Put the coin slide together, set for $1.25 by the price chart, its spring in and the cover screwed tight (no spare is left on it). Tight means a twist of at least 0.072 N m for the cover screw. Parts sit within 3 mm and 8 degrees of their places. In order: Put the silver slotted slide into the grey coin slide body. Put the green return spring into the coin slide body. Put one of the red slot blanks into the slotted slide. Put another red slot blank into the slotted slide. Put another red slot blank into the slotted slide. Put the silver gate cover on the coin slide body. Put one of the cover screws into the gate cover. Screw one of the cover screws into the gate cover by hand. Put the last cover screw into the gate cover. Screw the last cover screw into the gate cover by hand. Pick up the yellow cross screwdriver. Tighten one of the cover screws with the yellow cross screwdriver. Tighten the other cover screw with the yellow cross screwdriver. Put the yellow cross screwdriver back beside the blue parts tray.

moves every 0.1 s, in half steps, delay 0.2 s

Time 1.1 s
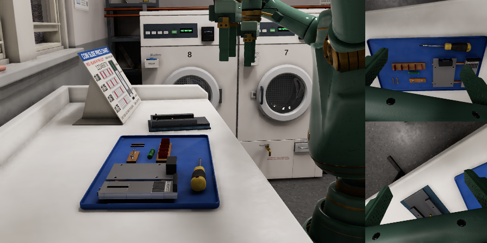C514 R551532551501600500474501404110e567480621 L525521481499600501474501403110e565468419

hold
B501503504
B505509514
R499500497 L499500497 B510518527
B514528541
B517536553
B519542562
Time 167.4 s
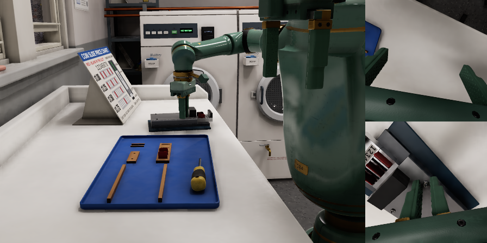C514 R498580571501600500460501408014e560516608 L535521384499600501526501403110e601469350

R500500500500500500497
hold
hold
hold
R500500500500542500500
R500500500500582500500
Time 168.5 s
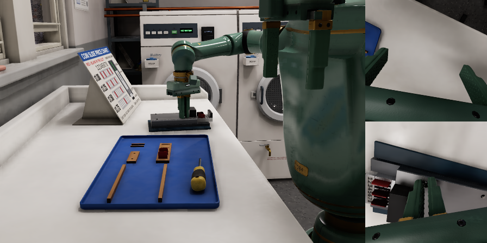C514 R498580571501600500413501451008e560517607 L535522384499600501526501403110e601469350

R500500500500602500500e503510499 Le500498500
R500500500500602500500
R500500500500602500500
R500500500500600500500
R500500500502600501500
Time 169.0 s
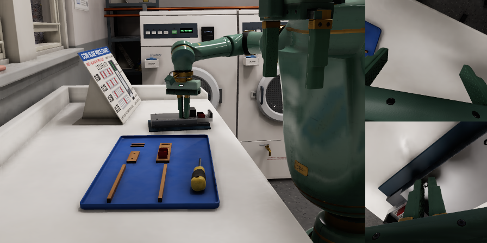C514 R498580571501600498408501539008e560518607 L535521384499600501526501403110e601469350

R500500500502602501500e503510499 Le500498500
R500500500500602500500
R500500500500602500500
R502500501500602500500
R502500501500602500500
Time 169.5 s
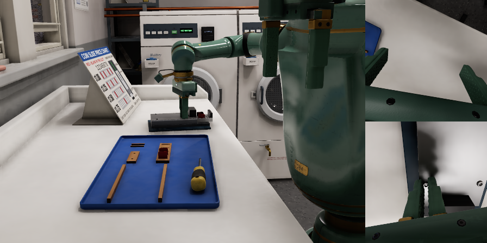C514 R499580571499600499475501597008e561519607 L535521384499600501526501403110e601469350

R500500500500600500500e501508498
R500500500500600500500
R500500500500602500500
R500498500500602500500e503508499
R500498500500602500500
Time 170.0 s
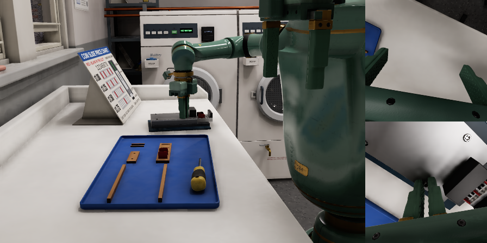C514 R499580571499600500554501584008e561520607 L535522384499600501526501403110e601469350

R500498500500602500500
R500498500500602500500
R500498500500602500500e499510497
R500498500500600500500
R500498500500600500500
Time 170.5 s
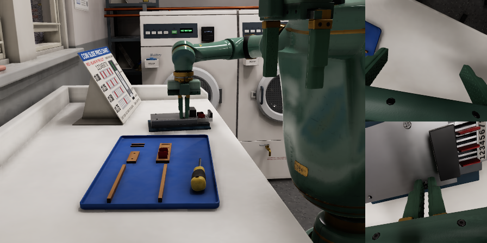C514 R499580571499600501600501499008e561522607 L535521384499600501526501403110e601469350

R502498501500600500500e499508497
R502498501500602500500
R500498500500596500500
R500498500500560500500
R500498500500524500500
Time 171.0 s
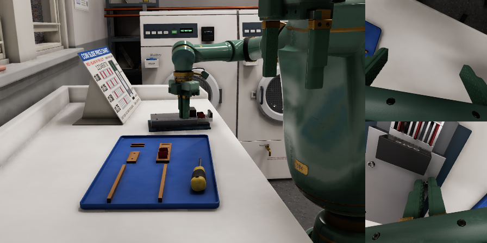C514 R498580570500600501560501420008e561524607 L535521384499600501526501403110e601468350

hold
hold
R502498501500498500506
hold
hold
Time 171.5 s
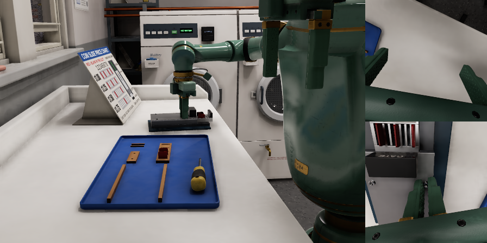C514 R498580570501600501536501407008e561524607 L535521384499600501526501403110e601468350

R501500498
hold
hold
hold
R502498501500456500500e498502499
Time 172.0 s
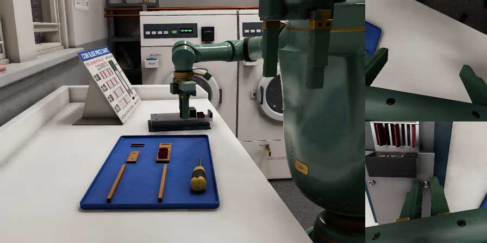C514 R498580570501600501537501407014e561524607 L535521384499600501526501403110e601468350

R502498501500414500500
R500500500500394500500
R500500500500392500500e498496499
R500500500500390500500
R500498500500390500500
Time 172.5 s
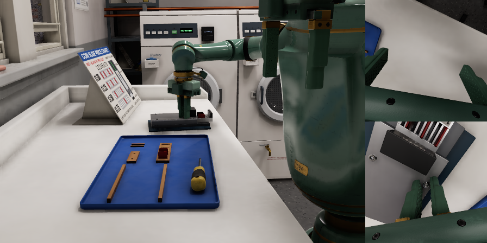C514 R499580570500600501582501443014e561523607 L535521384499600501526501403110e601469350

R502500501500392500500
R500500500500392500500
R500500500502392501500e500498500
R500498500500392500500
R500498500500390500500
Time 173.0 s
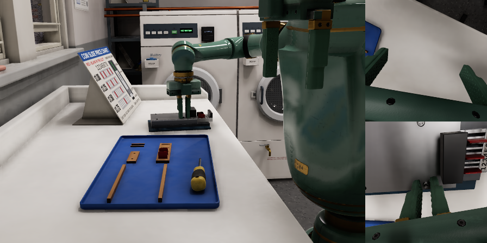C514 R499580571499600501593500537014e561521607 L535521384499600501526501403110e601468350

R500500500500390500500
R503500499500392500500e503498499
R502498501500392500500
R500498500499392502500
R500500500500390500500
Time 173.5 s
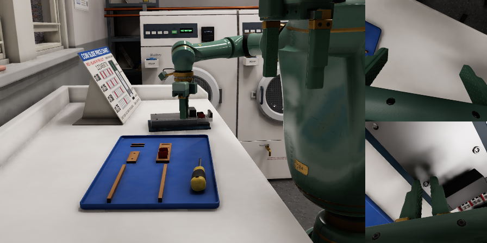C514 R499580571499600500521500598014e561520607 L535521384499600501526501403110e601469350

R501500498500392500500e501496498
R500498500500392500500
R500498500500392500500
R500500500500392500500
R500500500500390500500e499498502
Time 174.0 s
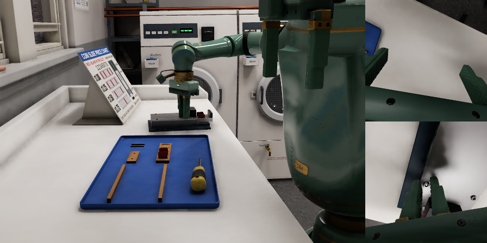C514 R498580571499600499430501572014e561518607 L535521384499600501526501403110e601469350

R502500501500390500500
R502498501500392500500
R503498499500392500500e497496501
R501498498500392500500
R500500500500392500500
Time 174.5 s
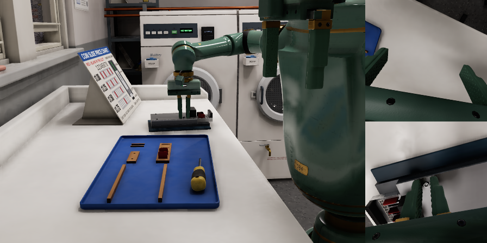C514 R498580571501600499402500482014e561517608 L535521384499600501526501403110e601469350

R500500500501390498500e497498501
R500500500501398498500
R500498500500434500500
hold
hold
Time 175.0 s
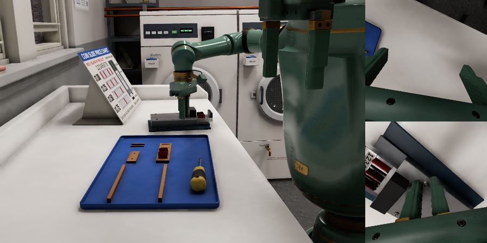C514 R498580571502600500456501410014e560516607 L535522384499600501526501403110e601469350

hold
R502502501500500500497
hold
R502502501500500500497
hold
hold
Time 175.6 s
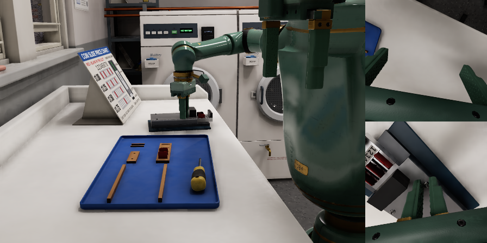C514 R498580571501600500460501408011e560516608 L535521384499600501526501403110e601469350

hold
R502500501500500500497
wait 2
R500500500500542500500
R500500500500582500500
R500500500500600500500e499508502
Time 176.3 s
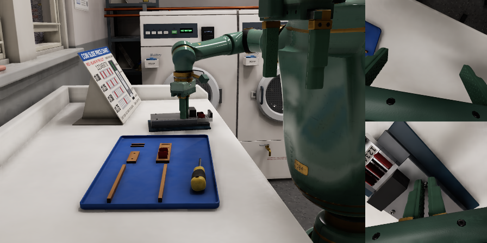C514 R498580571501600500460501408008e560516608 L535521384499600501526501403110e601469350

R502500501500602500500
R502500501500602500500
R502500501500602500500
R502500501500602500500e500508500 Le500498500
R502500501500600500500
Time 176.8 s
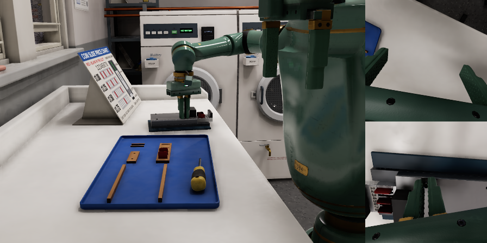C514 R498580571501600499405501467008e560517607 L535521384499600501526501403110e601469350

R502500501500600500500
R502500501500602500500
R502500501500602500500
R502500501500600500500e503510499 Le501500498
R502500501500602500500
